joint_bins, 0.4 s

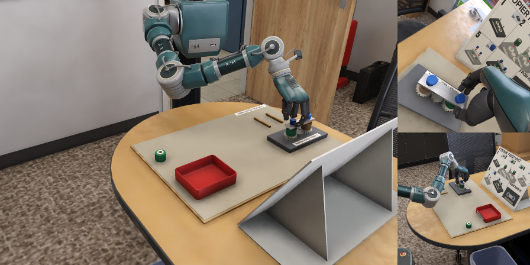R joints 67 5 -61 85 34 -88 47, 605 134 90, 0 0 -100, 96 27 0, 32, tips 15 23 124, 23 70 126, 6 70 125, -10 40 66, -21 39 60. Torso joints 531. Base. Camera 1387 -448 566, -82 29 -49, 32 95 1

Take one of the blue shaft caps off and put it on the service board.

128 128 128 128 128 128 128 43 128 132 128 128 121 128 128 122 128 128 128 128 128 128 128 128 128 128 128
